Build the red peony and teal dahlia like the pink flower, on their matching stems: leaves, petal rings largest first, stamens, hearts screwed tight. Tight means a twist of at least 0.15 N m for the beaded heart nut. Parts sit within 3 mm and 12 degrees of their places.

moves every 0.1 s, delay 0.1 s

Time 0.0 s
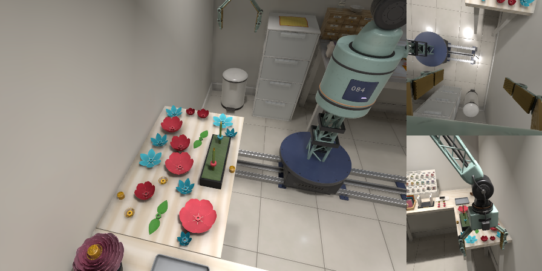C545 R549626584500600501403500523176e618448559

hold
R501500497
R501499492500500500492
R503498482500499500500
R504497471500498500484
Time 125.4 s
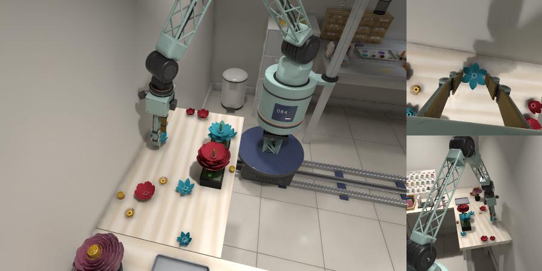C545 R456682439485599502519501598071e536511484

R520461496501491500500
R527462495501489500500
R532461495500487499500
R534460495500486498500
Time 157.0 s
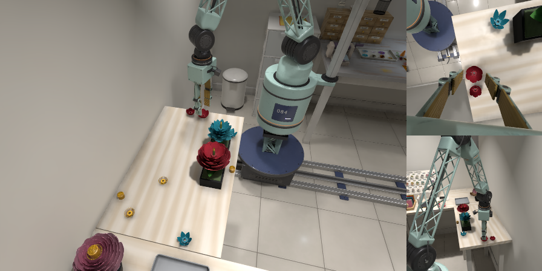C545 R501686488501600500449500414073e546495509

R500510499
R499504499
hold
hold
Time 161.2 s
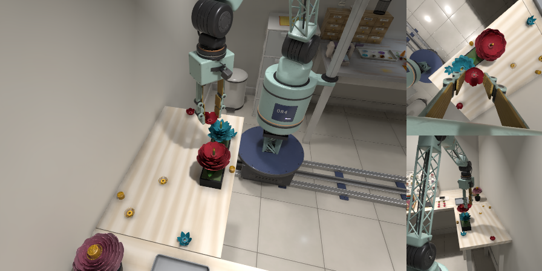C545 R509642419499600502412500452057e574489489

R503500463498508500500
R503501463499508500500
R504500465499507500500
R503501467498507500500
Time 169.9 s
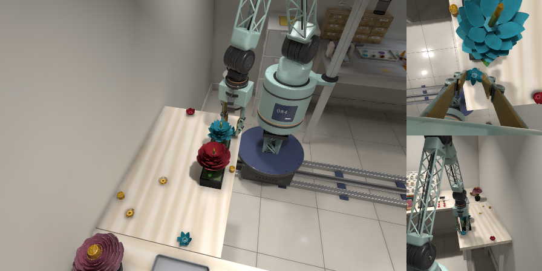C545 R535685453500600500412500547051e568492486

R500460500
R499456499
R497454496501501499500
R495453491501503499500
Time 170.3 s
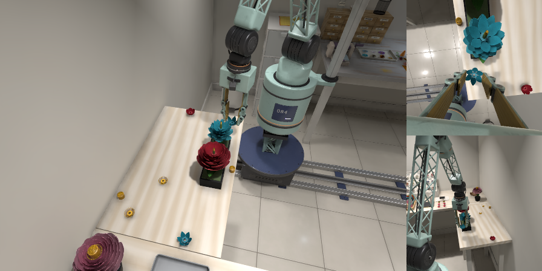C545 R535666452500600500412500547051e581483499

R489455484501505499500
R484457477500507499500
R480465469500509499500
R479473465500511500500
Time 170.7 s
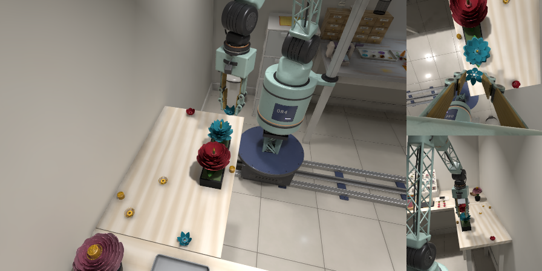C545 R529647443501600500417500556051e586480504

R480485467500510500500
R482494473499508500500
R487502480499506501500
R492504488499504501500
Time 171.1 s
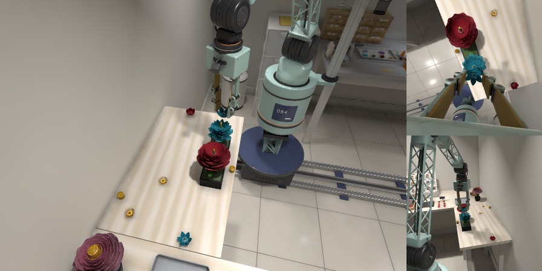C545 R522643431501600501425500566051e582483497

R496505494
R498505498
R500504499
R500502500
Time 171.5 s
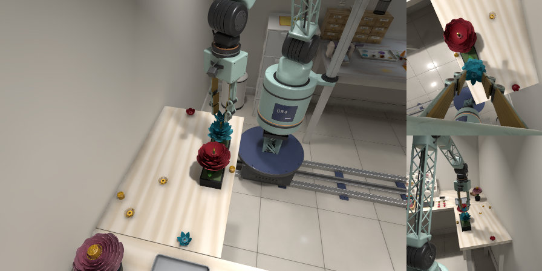C545 R521645429500600500426500567051e581484496

R500501500
hold
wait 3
R500501500
R500503500
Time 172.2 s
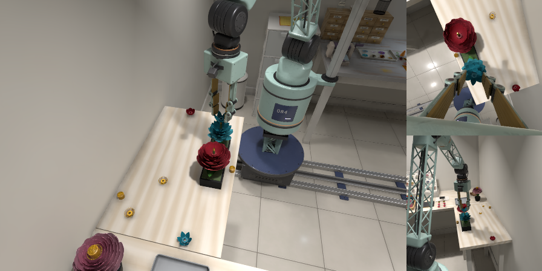C545 R521645429500600500426500567051e581484495

R500504500
R500504500
R500505500
R499507500
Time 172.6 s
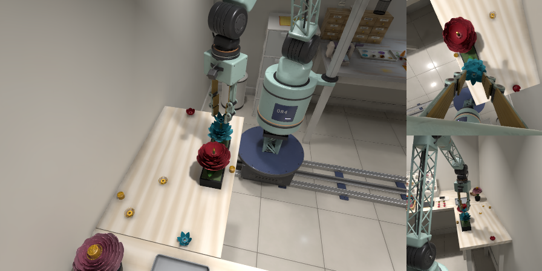C545 R521647429500600500426500567051e580485495

R499508500
R500507500
R500507500
R500507500
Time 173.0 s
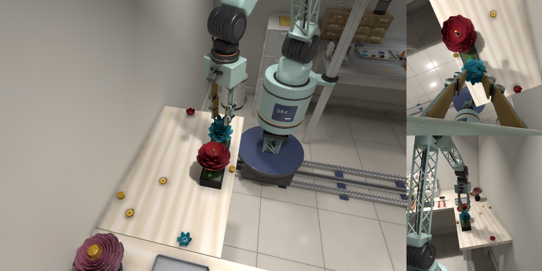C545 R521650429501600501426500567051e578486493

R500507500
R500507500
R500505500
R500503500
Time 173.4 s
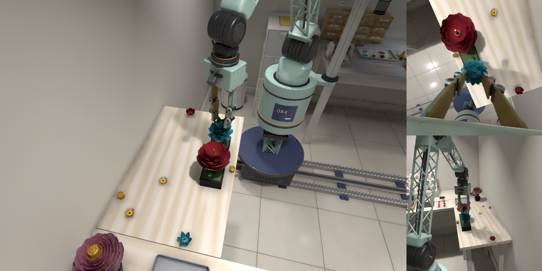C545 R521653429501600500426500567051e577486492

R500502501
R500502501
hold
hold
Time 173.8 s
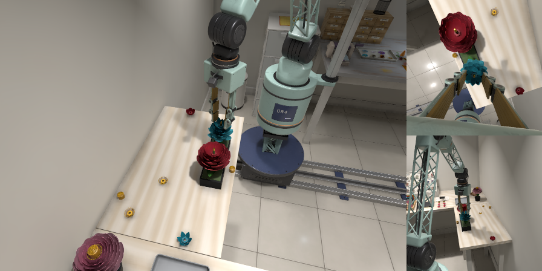C545 R521653429500600500426500567051e577486492

R500500500500500500515
R500500500500500500511
hold
hold
hold
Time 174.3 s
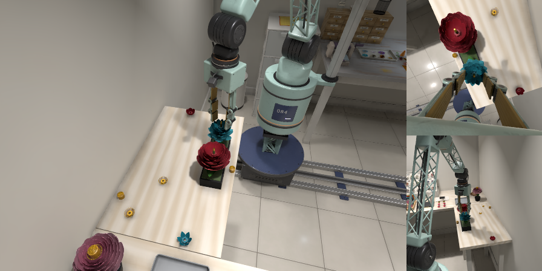C545 R521653429501600500426500567062e577486492

hold
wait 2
R500496500
R499491502
R497487507500498500500
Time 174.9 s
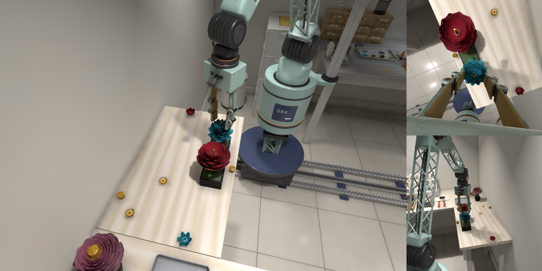C545 R521652429500600500426500567062e578486493

R493488513500495500500
R488492521500492500500
R483498529501490500500
R481500535501487500500
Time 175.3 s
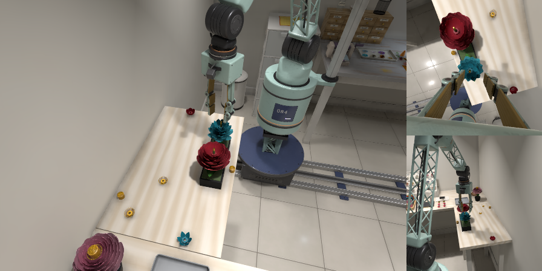C545 R517648436500600500420500560062e578484499

R480499539501485500500
R478498540501485501500
R477500539501486501500
R478502539501486501500
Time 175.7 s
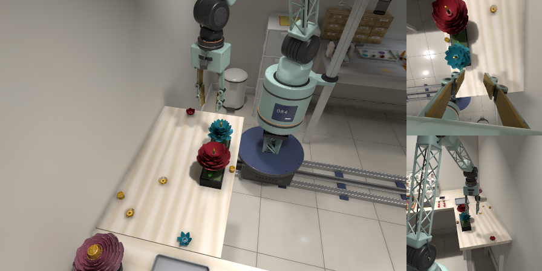C545 R507648453501600499409501541062e574483507

R479504540502485501500
R480510541502485501500
R479517541502485501500
R479526541502485501500
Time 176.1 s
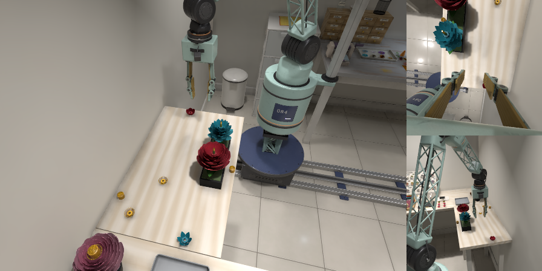C545 R498651471501600499402501519062e568483514

R480532540502486501500
R481535537502487502500
R483535532502488502500
R487536525502491502500
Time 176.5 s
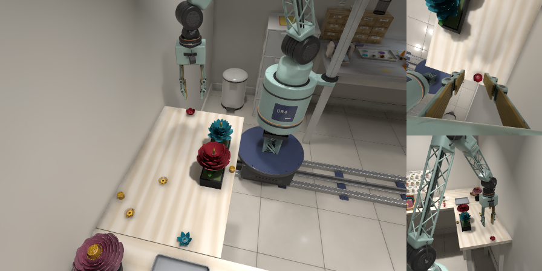C545 R489665487501600499400501498062e554489516

R490536518502494502500
R496536510
R500535503501499501500
R500532500
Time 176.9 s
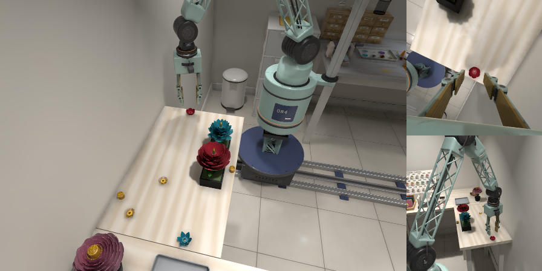C545 R486680494501600500401501490062e542496514

R498526500
R499518500
R500510499
R500504499
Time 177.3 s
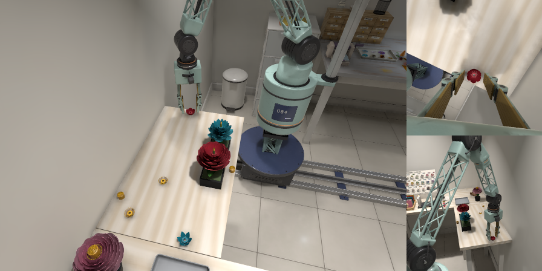C545 R485691494501600500401501490062e535501512

hold
hold
R500500500500500501503
R500500500500500501503
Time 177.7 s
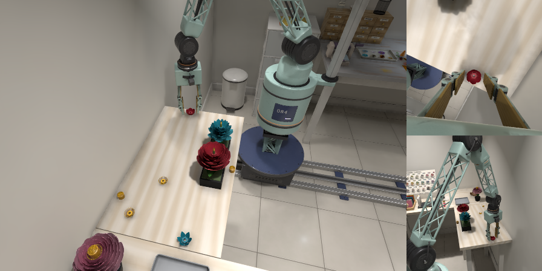C545 R485691494500600500401500490062e535501512

R500500500500500500497
R500500500
hold
hold
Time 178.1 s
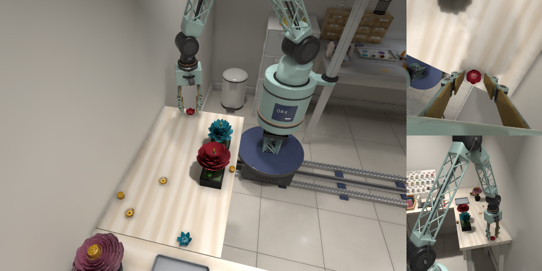C545 R485691494500600500401500490060e535501512

R500500500500500500494
hold
R500499500
hold
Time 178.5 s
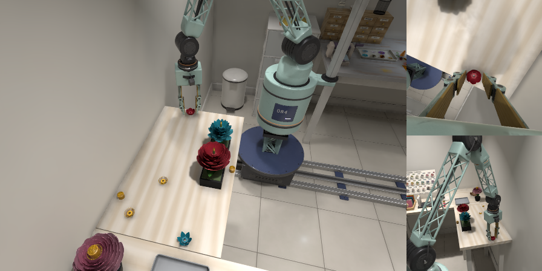C545 R485691494500600500401500490054e535501512

R500500500500500500489
hold
hold
hold
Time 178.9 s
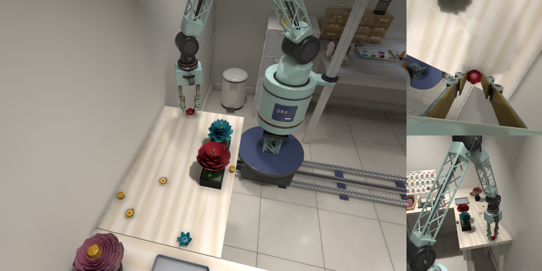C545 R485691494500600500401500490045e535501512

R500500500500500500495
hold
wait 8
R500496500
R500491500
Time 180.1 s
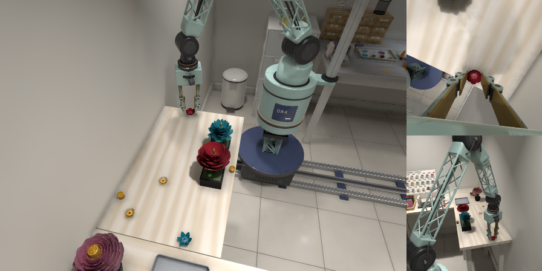C545 R485690494500600500401500490044e536501512

R500483499
R500476498
R501467493
R503462487500501499500
